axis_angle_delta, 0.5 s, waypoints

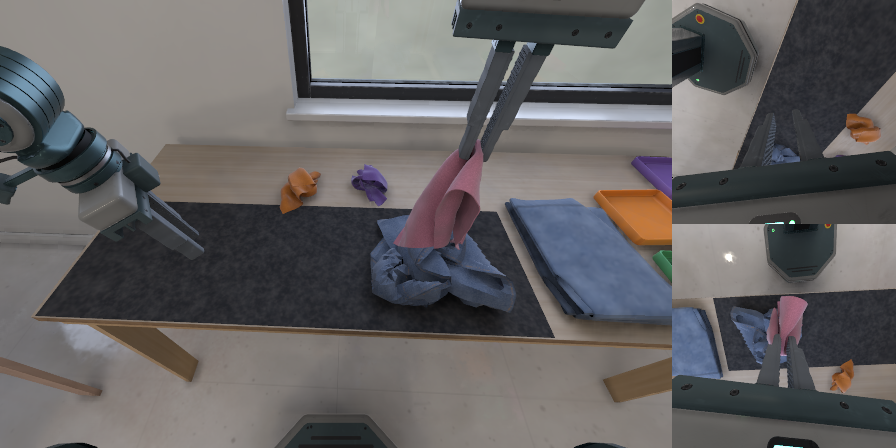R 429 -171 443, 0 0 -100, 24 97 0, 10. L 408 238 277, 13 -23 -97, 87 50 0, 28. Base. Head 0 49. Camera 133 1 639, 66 0 -75, 0 -100 0

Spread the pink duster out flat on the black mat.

right position: 0.0 0.1 0.0; gripper: 0.5
left position: 0.0 0.0 0.0
base: 0.2 13.9 -0.2
